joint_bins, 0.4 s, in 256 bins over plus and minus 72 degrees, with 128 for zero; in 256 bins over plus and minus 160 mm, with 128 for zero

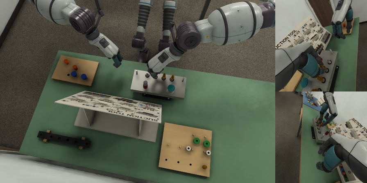R joints 123 67 -81 132 88 -59 8, 576 -148 899, 0 0 -100, 53 85 0, 32, tips 21 32 153, 34 84 155, 9 85 154. L joints -26 125 66 129 82 -46 35, 628 87 927, 1 -2 -100, -71 70 -2, 0, tips 22 -44 153, 24 -70 155, 9 -56 79. Torso joints 278. Base. Camera 1052 104 1772, -35 -10 -93, -19 98 -3

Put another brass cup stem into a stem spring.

128 128 128 128 128 128 128 69 128 128 128 128 128 128 128 128 128 127 128 127 128 126 129 129 0 128 128 128 128 128 128 128 128 128 128 128 128 128
